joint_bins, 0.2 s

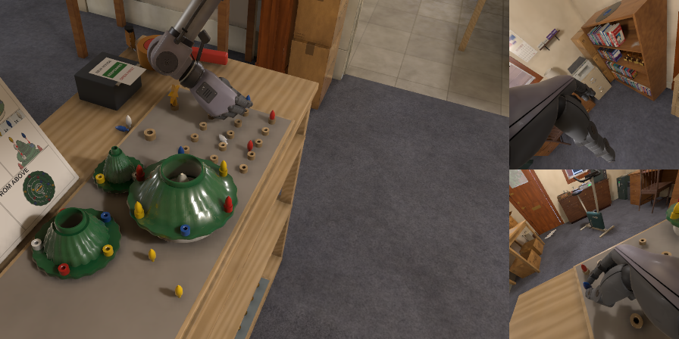R joints -34 39 72 84 -87 -80, -62 -430 914, -75 17 -63, 35 92 -17, 1, tips 14 35 124, 21 57 126, 5 44 69, -12 41 60, -27 39 55. L joints -5 128 127 86 -36 55, 488 386 1466, 0 0 -100, -100 0 0, 96, tips 15 12 123, 26 -105 124, 5 -106 125, -16 -106 122, -40 -102 103. Torso joints 802. Base. Camera 702 97 1614, -60 -38 -71, -59 81 7

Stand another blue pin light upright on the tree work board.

133 125 121 124 126 125 0 128 128 128 128 128 128 128 128 128 128 128 128 128 128 128 128 128 128 128 128 128 255 128 128 128 128 128 128 128 128 128 128 128 128 128 128 128 128 128 128 128
